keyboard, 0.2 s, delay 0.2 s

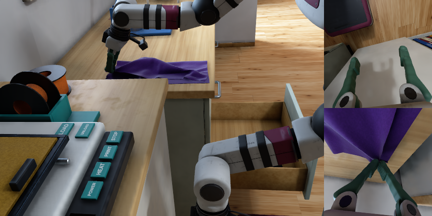R -214 435 977, -40 91 8, -23 -2 -97, 0. L 52 647 433, 0 100 0, -14 0 -99, 100. Camera 1239, -5 53 85, 100 9 0

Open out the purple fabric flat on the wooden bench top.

R> a4 f6 s6 i2 x1
